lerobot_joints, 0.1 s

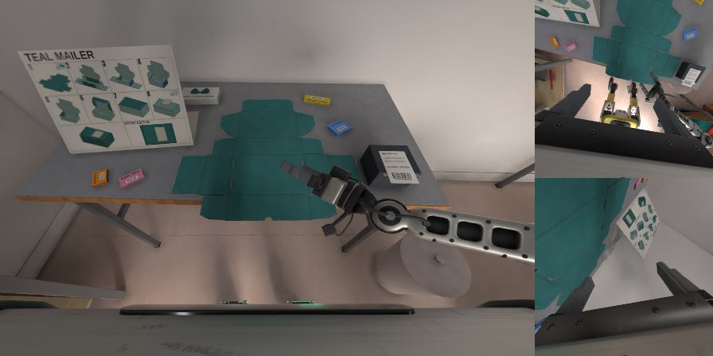R joints 32 60 -79 122 -75 -20 -11, 392 -73 142, 64 75 -14, -46 52 72, 110. L joints 128 14 -90 60 -60 115 -127, 447 79 518, 0 0 -100, 0 -100 0, 110. Torso joints 459. Base. Head 0 56. Camera 111 0 520, 56 0 -83, 0 -100 0
{"right_j1.pos": 31.6, "right_j2.pos": 60.4, "right_j3.pos": -79.4, "right_j4.pos": 122.2, "right_j5.pos": -75.3, "right_j6.pos": -19.8, "right_j7.pos": -10.9, "right_grip.pos": 100, "left_j1.pos": 128.3, "left_j2.pos": 13.9, "left_j3.pos": -89.9, "left_j4.pos": 60.2, "left_j5.pos": -60.2, "left_j6.pos": 115.4, "left_j7.pos": -126.7, "left_grip.pos": 100, "t1.pos": 458.8, "forward.pos": 0.0, "left.pos": 0.0, "turn_left.pos": 0.0, "pan.pos": -0.1, "tilt.pos": 56.1}

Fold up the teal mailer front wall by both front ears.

{"right_j1.pos": 22.3, "right_j2.pos": 61.3, "right_j3.pos": -78.2, "right_j4.pos": 123.7, "right_j5.pos": -78.1, "right_j6.pos": -31.7, "right_j7.pos": -0.7, "right_grip.pos": 100, "left_j1.pos": 128.3, "left_j2.pos": 13.9, "left_j3.pos": -89.9, "left_j4.pos": 60.3, "left_j5.pos": -60.2, "left_j6.pos": 115.4, "left_j7.pos": -126.7, "left_grip.pos": 100, "t1.pos": 458.8, "forward.pos": 0.0, "left.pos": 0.0, "turn_left.pos": 0.0, "pan.pos": -0.1, "tilt.pos": 56.0}
